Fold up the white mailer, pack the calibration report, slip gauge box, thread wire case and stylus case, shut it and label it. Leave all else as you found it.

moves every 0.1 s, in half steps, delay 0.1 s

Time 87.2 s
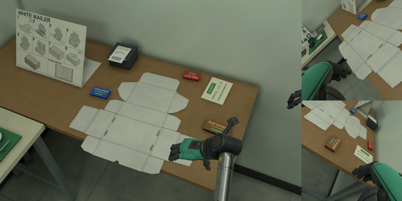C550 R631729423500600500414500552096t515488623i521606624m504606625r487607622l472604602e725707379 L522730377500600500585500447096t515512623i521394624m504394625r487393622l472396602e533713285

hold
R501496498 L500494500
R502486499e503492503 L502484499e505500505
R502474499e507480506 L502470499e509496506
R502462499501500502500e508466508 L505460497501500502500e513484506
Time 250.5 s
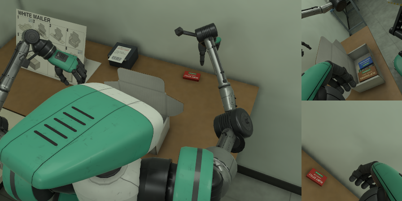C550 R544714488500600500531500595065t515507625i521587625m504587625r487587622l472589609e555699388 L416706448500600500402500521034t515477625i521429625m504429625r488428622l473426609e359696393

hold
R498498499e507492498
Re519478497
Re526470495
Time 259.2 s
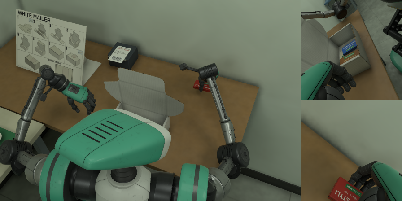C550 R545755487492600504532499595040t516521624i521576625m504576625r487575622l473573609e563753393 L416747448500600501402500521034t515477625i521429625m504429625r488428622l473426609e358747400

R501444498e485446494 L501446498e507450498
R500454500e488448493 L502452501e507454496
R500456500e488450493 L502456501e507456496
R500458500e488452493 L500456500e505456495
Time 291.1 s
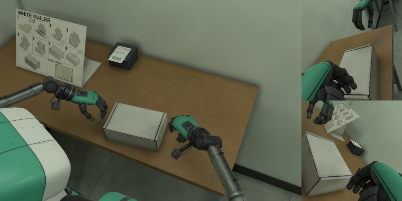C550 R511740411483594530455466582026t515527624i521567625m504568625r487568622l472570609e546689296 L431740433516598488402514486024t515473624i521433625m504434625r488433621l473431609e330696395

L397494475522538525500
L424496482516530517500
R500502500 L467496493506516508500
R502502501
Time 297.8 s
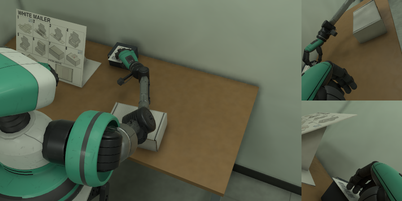C550 R448754531462570561463428559024t515527624i521566625m504566625r487565622l472568609e479718409 L376739475500600500400500493024t515473624i521433625m504434625r488433621l473431609e292687419

Rt500503500i500495500m500496500r500495500l500495500
Rt500503500i500495500m500496500r500495500l500495500
Rt500503500i500495500m500496500r500495500l500494500
Rt500503500i500495500m500496500r500495500l500494500
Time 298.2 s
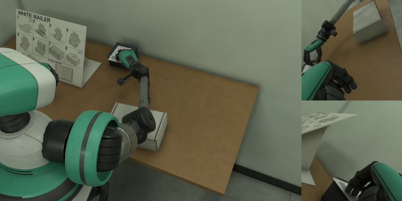C550 R448754532462570561463428559013t515532624i521559625m504561625r487559622l472561609e479718409 L376739475500600500400500493024t515473624i521433625m504434625r488433621l473431609e292687419

Rt500504500m500496500r500495500l500494500
R500500500i500500499m500501500r500495500l500495500
Rt500502499i500497499m500499499r500499499
Rt500506498i500494498m500498499r501498499
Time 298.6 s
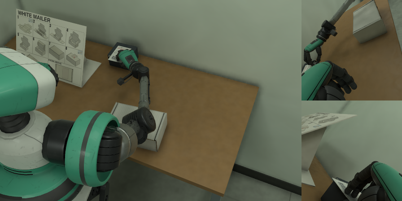C550 R448754531462570561463428559010t515533625i521557626m504559625r487554622l472553609e479718409 L376739475500600500400500493024t515473624i521433625m504434625r488433621l473431609e292687419

Rt500507498i499493498r501498499
R500490500r500499499
R499476502500500500500r500498499
R499456502509500506500t501505499i500496499m500499500
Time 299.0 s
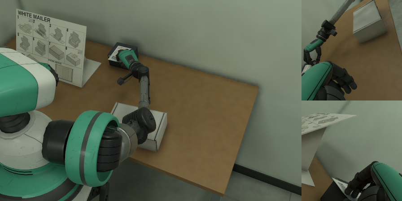C550 R448753531462570561463428559005t515536624i521554625m504557625r487554622l472553609e479718408 L376739475500600500400500493024t515473624i521433625m504434625r488433621l473431609e292687419

R498440501519500513500t501504499i500496500m500498500r500499500
R498432499526500517500t502505498i500496499l500499500
R499428498528500518500t501507498i500495498m500497499
R500426500530500518500r500499500l500498500e483510495
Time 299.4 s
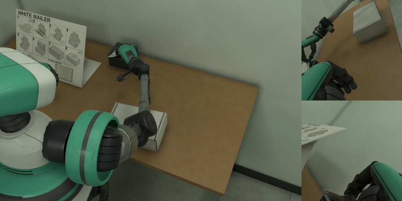C550 R448741532457559568468419550000t515539623i521551625m504555625r487552621l472552609e479721406 L376739475500600500400500493024t515473624i521433625m504434625r488433621l473431609e292687419

R500430500532500521500e479506503
R499452502523500514500
R500480500
Rr500499500
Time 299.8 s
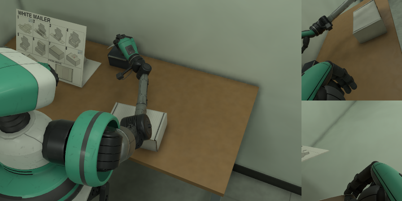C550 R448727532451539578479408533000t515540623i521551625m504555625r487552621l472550609e476722406 L376739475500600500400500493024t515473624i521433625m504434625r488433621l473431609e292688419

hold
R501500496 L502500499t500502500i500498500m500497500r500497500l500497500
R515496469m500498499r501499500 L519500493500498500500t500508500i500492500m500492500r500492500l500492500
R531492430500496500500 L540500484500494500500t500513500i500487500m500487500r500487500l500489500
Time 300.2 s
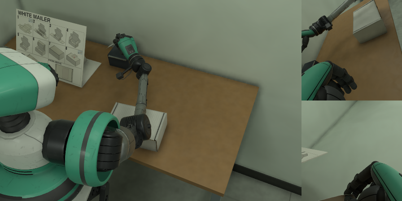C550 R448726532451538578480407532000t515540623i521551625m504554624r487551621l472550609e476723406 L376739475500600500400500493025t515473624i521433625m504433625r488433621l473431609e292688419

R542490404500494500500 L554498477499492502500t500516500i500484500m500484500r500486500l500484500
R544486398501494502500 L558498476499492502500t500517500i500483500m500483500r500484500l500486499
R543486400501494502500e560522408 L558498478499492502500t500518500i500483500m500483500r500483500l500487497
R539488401500494500500 L555500480500490500500t500518500i500483500m500483500r500483500l500488496
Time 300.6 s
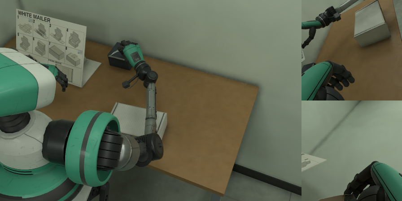C550 R456724514449538577479407531000t515540623i521551625m504554624r488551622l472550609e487732388 L386739471499600499401499488062t515491624i521414626m504415625r487415622l473412609e295690422

R538488403500492500500m501498499r500499499 L553500479500492500500t500516499m500485500r500487500l500488495
R539490401 L554500477500492500500i500492498r500492500l499492496
R539494401499494502500 L556500478501492502500r500494500l499495497
R535498400499494502500e531494409 L556500478501492502500
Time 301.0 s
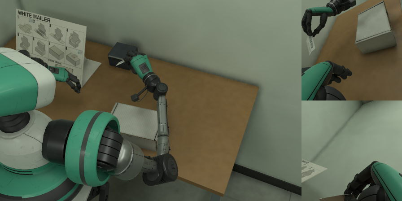C550 R464722493446538575478407531000t515540623i521551625m504554624r488550621l472550609e497734368 L398740467499600499402498482096t515511623i521397625m504395625r487397622l472398604e300694427

R531502399500492500500r500501500 L556500478500492500500
R525508397 L553500479500492500500
R521512398502494501500 L553500479500492500500
R519516397501494502500e472498410 L554500477500492500500
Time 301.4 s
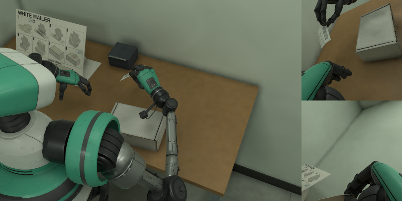C550 R470723471444538573476408530000t515540623i521551625m505554624r488551621l472550609e502732348 L409740462498600499403497475096t515512623i521397625m504394625r487393622l472399604e308699432

R517518397499494502500e468494411 L556500478499492502500
R516522394500494500500e470486411 L555498480501492502500
R516522394500494500500e471480416 L555500480502492501500
R517522397499494502500e461482421 L553500479500492500500
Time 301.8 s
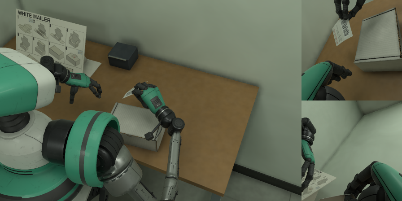C550 R474726449441538571476407529000t515540623i521551625m505554624r488551621l472550609e496731328 L421740458497600498405496470096t515512623i521397625m504394625r487393622l472399604e318703437

R514526409499494502500e448492440 L554500477499492502500
R511532426 L555500480500492500500
R508542453500500500500 L555500480500492500500
R505552474500504500500 L553502479500492500500
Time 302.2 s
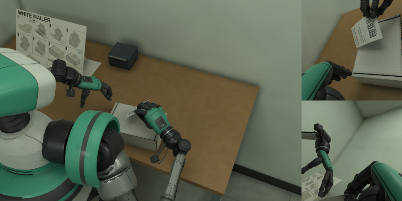C550 R477732430439538570475407528000t515540623i521551625m505554624r488551621l472550609e486728315 L433740453496600498407496464096t515512623i521397625m504394625r487393622l472399604e329706441

R503554482500510500500 L555500480500492500500
R503552480500514500500 L555500480499492502500e559502512
R502534484500510500500 L554498477501492502500
R500512494500504500500 L553498479502492501500
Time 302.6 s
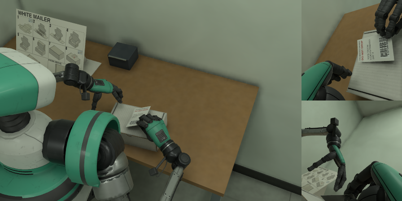C550 R478743425444538574477407530000t515540623i521551625m505554624r488551621l472550609e479729312 L445740449495600497409495458096t515512623i521397625m504394625r487393622l472399604e342708443

L537500485
L514500493500498500500
R500500500 L500500500
hold
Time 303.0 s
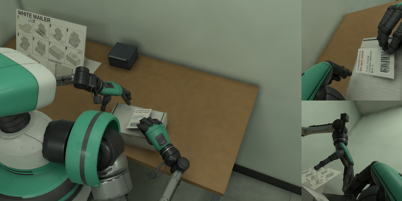C550 R478744424445537575478407530000t515540623i521551625m505554624r488551621l472550609e477729311 L452740446495600498411494455096t515512623i521397625m504394625r487393622l472399604e350709444

Ri499496499m500497499
hold
hold
Rt502506498i500495498
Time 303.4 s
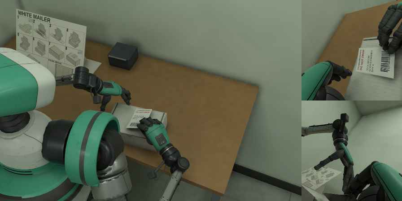C550 R478744424445538575478407530000t515540623i521551625m505553624r488551621l472550609e477729311 L452740446495600498411494455096t515512623i521397625m504394625r487393622l472399604e350709444

hold
hold
hold
hold
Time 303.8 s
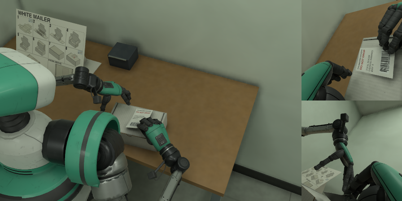C550 R478744424445538575478407530000t516540623i521551625m505553624r488551621l472550609e477729311 L452740446495600498411494455096t515512623i521397625m504394625r487393622l472399604e350709444

hold
hold
hold
hold
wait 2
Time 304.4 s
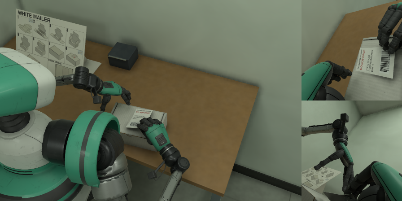C550 R478744424445538575478407530000t516540623i521551625m505553624r488551621l472550609e477729311 L452740446495600498411494455096t515512623i521397625m504394625r487393622l472399604e350709444

hold
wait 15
R502500501500498500500 L517500490500480500500
R504500499500496500500 L532500482500462500500
R505500497500494500500t500506498 L542502476500456500500
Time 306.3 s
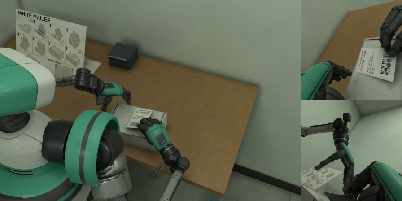C550 R478745424445538574477407530000t516540623i521551625m505553624r488551621l472550609e477729312 L454740444495600497416494447096t515512623i521397625m504394625r487393622l472399604e352709444

R505498497500494500500 L542502476500454500500
L542502476499454502500
L539500477499456502500
L537506479500460500500e565500482
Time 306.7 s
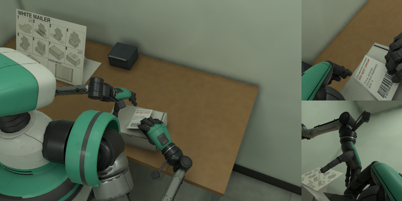C550 R479744424442538572476407529000t515540623i521551625m505553624r488551621l472550609e479729312 L463741439496600494438493422096t515512623i521397625m504394625r487393622l472399604e366712441

L534516480500466500500e555490488
L532534488500478500500e540492490
L529548493500490500500e525508484
R500502500e506498500 L518550496
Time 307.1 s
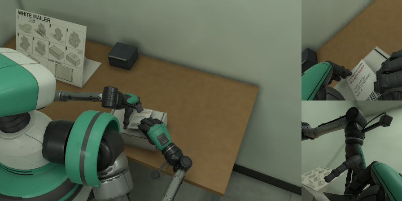C550 R479744424442538572476407529000t515540623i521551625m505553624r488551621l472550609e479729312 L470746436497600493456493410096t515512623i521397625m504394625r487393622l472399604e378711437

R500504500 L505540497502500499500
R498506499 L495526488507500496500
R500506500 L491528479512500495500i501496499
R501504502 L491530481517502492500i501496498
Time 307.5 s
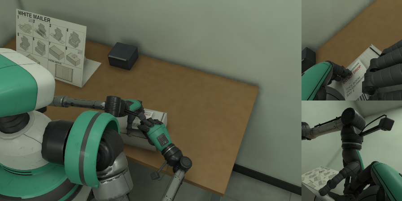C550 R478745424442538572476407529000t515540623i521551625m505553624r488551621l472550609e480729312 L472751434500600499457499410096t515512623i520396625m504390624r487393622l472399604e379713435

Rt502506499 L493532486519502491500i501498499
R499500502 L496524491512502495500m501508503
Rt501506498 Lm501511504
Rm500497498l500499500 L498512499t500498501i501502501m502513504
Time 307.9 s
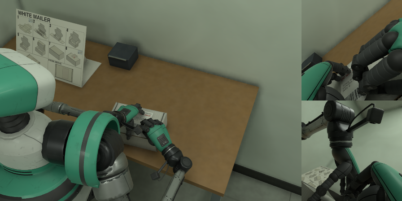C550 R478746424442538572476407529000t515540624i521551625m505553624r488551621l472550609e480729313 L471754432507599514457515411096t515514622i521391623m503385623r487393622l472399604e377715435

Lt500497501i500503501m502515503
Li500503501m502516503
Lt500496501i500503501m502518503
Rt501503499i500497499m500499499 Li500503501m502519503
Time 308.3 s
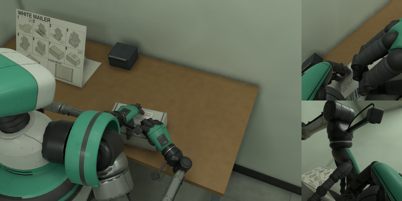C550 R478746424442538572476407529000t515540623i521551625m504553624r488551621l472549609e480729313 L471754433507599514457515411096t515515622i521392623m503386624r487393622l472399604e377715435

Rt500500501i500499500m500500501 Lt500495501i500504501m502520503
Rt500499500i500501500m500501500r500501500l500501500 Lt500494502m502521503
Rt500498500i500502500m500502500r500502500l500502500 Li500504501m502522503
Rt500498499i500503499m500502499r500503500l500503500 L499514498493500504500t499493502i500505502m502522504
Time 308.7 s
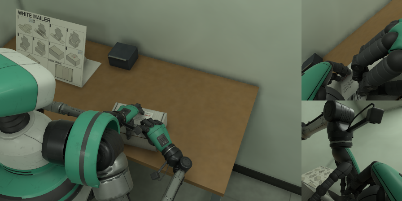C550 R478746424442538572476407529000t515539624i521552625m504554624r488552621l472550609e480729313 L471754433507599514457516411096t515515622i521394624m504389624r487393622l472398604e377715435

Rt500497500i500503500m500503500r500504500l500504500 Li500507502m501522503
Rt500496500i500504500m500503500l500504500 Lt499492502i500508502m501522503
Rt500496500r500502500 Lt500491502i500508502m501523503
Ri500501500 L497516497t500490503i500508502m501523503
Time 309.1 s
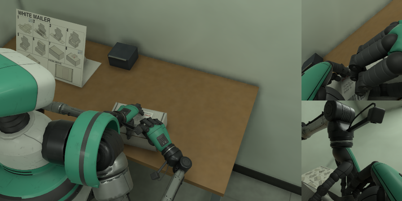C550 R478746424442538572476407529007t515535623i521555625m504557624r488556621l472555609e480729313 L471754433507599514457516411096t515514622i521398625m504391625r487393622l472398604e377715434

Lt500490503i500508503
R501500496t500494501i500508501m500505501r500508501l500508500 Lt500489503i500508502m500522502
R502498486t500492501m500506501r500509501 Lt500490502
R503498474t500492501m500505501l500507500 L498518499t500491502m500521502
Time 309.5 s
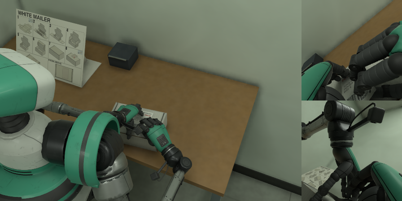C550 R478746423442538572476407529016t514529624i521560625m504561624r488561621l472560609e480729312 L471753433507599515457516411096t515513623i521401626m505394625r487393622l472398604e377715435

R502498461t502496500l500506500 L498518501i500505501
R503498451i500501500 L497520505t499493501m499515502
R503498449t504501499m500501500 L497522510t499495501i500499500m499508502
R505498460t506502499 Lm498502502
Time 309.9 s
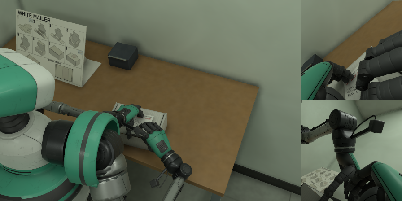C550 R478745416443537573476407529027t511522625i521564626m504564625r488565622l472567609e477726308 L472753432508599514456516411088t515511623i521406627m506410626r487393622l472398603e377715435

R506500479t502504500 Li500498499m498497502
Rt500505500 Li500494498m497494502
L495524511i500490498m497492502
Rt499502500 Li500491498m497489502
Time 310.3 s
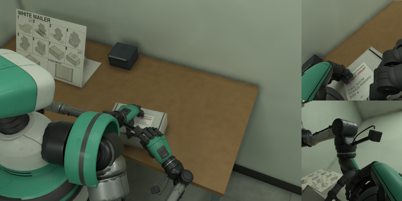C550 R478745411442538573476407529022t516528624i521565626m504565625r488565622l472567609e474724305 L472753432507599514456516411091t514511623i521402626m505409625r487393622l472398603e377715435

R501500504 Lm497486502
Lt501497500m496484501
Lm498487500
Lm498490500
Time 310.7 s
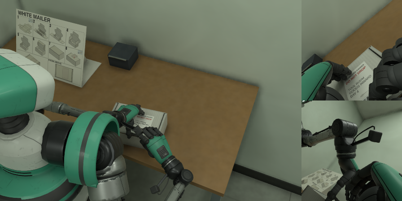C550 R478745411442538573476407529021t515529624i521565626m504565625r488565622l472567609e475724305 L471753432507599514457515411096t515510623i521395624m503394626r487393622l472398603e377715435

Lt500497501
Lt499497501m501502501
Lm501505501
Lm502506502
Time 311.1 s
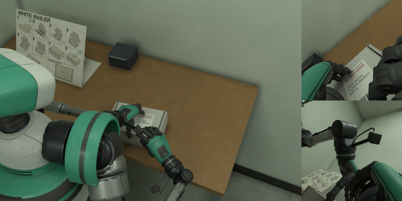C550 R478745411442538572476407529021t515529624i521565626m504565625r488565622l472567609e475724305 L471754433506599513457515411096t516509623i521393624m502385624r487393622l472397603e377715435

Li500502501m502508502
Lm502510502
Lt499498500m503511502
Li500502501m503513503
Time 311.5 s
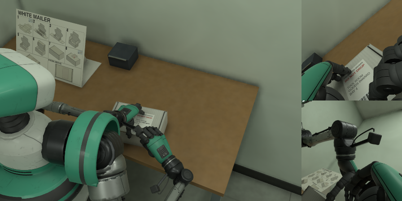C550 R478745411442538572476407529021t515529624i521565626m504565625r488565622l472567609e475724305 L471754433507599513457515411096t516510623i521393624m502386624r487393622l472397603e377715435

Li500502501m503514503
Lt499497501m503515503
Lm503517503
Li499502501m503518503
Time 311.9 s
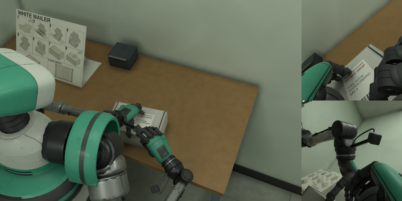C550 R478745411442538572476407529021t515529624i521565626m504565625r488565622l472567609e475724305 L471754433507599514457515411096t516511623i522394624m503387624r487393622l472397603e377715435

Lm502518503
Lt499497500m502519502
Lm502519502
Lt499496501m502520503
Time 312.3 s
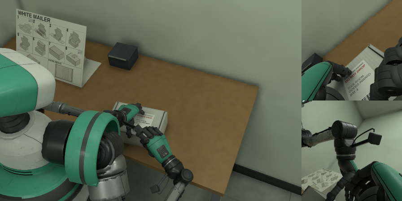C550 R478745411442538572476407529021t515529624i521565626m504565625r488565622l472567609e475724305 L471754433507599514457515411096t516511622i521395624m504390624r487393622l472397603e377715435

Lt498497501i499501500
Lm501520503
Li499500500
Lm501520503
Lm501521503
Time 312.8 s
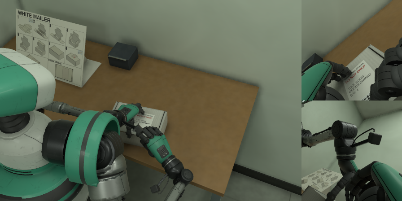C550 R478745411442538572476407529021t515529624i521565626m504565625r488565622l472567609e475724305 L472754434507599514457516411096t515512622i521395624m505391624r487393622l472397603e377715435

hold
Li501500500m501522503
hold
Li501499499
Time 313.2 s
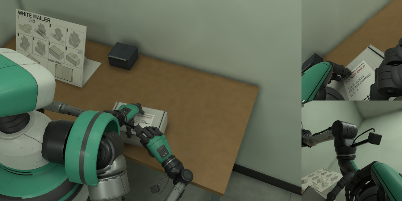C550 R478745411442538572476407529021t515529624i521565626m504565625r488565622l472567609e475724305 L472754434507599514457516411096t515512622i521395624m505391625r487393622l472397603e377715435

Lm500523502
Li500499500
Lm500524502
hold
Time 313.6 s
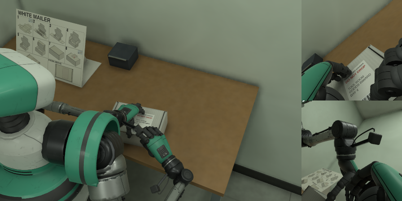C550 R478745411442538572476407529021t515529624i521565626m504565625r488565622l472567609e475724305 L472754433507599514457516411096t515512622i521394624m504392625r487393622l472397603e377715435

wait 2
Lm501523502
hold
Lm501524502
hold
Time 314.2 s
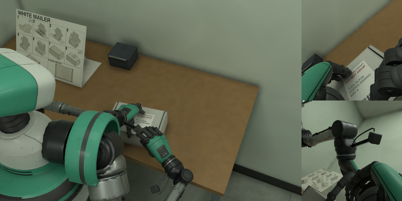C550 R478745411442538572476407529021t515529624i521565626m504565625r488565622l472567609e475724305 L472754433507599514457516411096t515512623i521394624m504393625r487393622l472397603e377715435

hold
hold
hold
hold
Lm500523502
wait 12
Lm501522502
hold
hold
hold
hold
Lm500522502
hold
hold
hold
hold
hold
hold
hold
hold
hold
Lm501521502
hold
hold
hold
hold
hold
hold
Lm500521502
hold
hold
hold
hold
hold
hold
hold
L492494498
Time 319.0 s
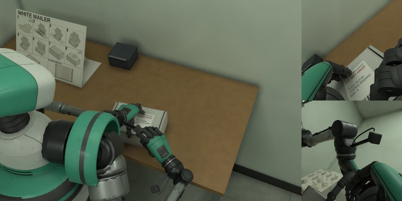C550 R478745411442538572476407529021t515529624i521565626m504565625r488565622l472567609e475724305 L472754433507599514457516411096t515512623i521394624m504394625r487393622l472397603e377715435

L486472498490504506500
L474468503490516506500m500517501e469484523
R496500501 L463476509492528506500m501513500e448482532
R484504506 L452488510492536506500t500500501m500498499e432484531
